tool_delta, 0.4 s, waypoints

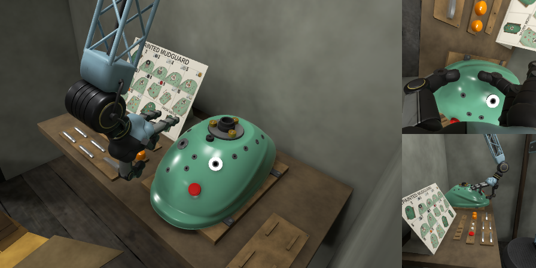R -114 500 599, 23 83 50, 38 -55 74, 36, tips 0 -31 158, 30 124 157, 0 29 160, -30 124 157. Base. Camera 626, 4 57 82, 100 -7 0

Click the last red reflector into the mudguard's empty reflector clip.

R637539556527499495501t500500501i500500500m500500500r500500500 B500500500
